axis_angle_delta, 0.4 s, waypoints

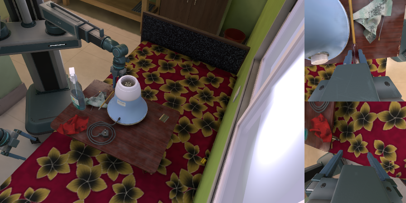R 818 -22 294, -11 37 -92, 78 -54 -31, 80. L 518 447 280, 14 -14 -98, -68 -73 0, 20. Camera 1436 264 1245, -60 28 -75, 31 94 10

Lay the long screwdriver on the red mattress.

right position: 0.8 4.7 1.5; rotation: 0.53 -0.27 0.81 19.0
left position: -10.1 10.1 -0.1; rotation: -0.77 -0.63 0.03 0.1; gripper: 0.0
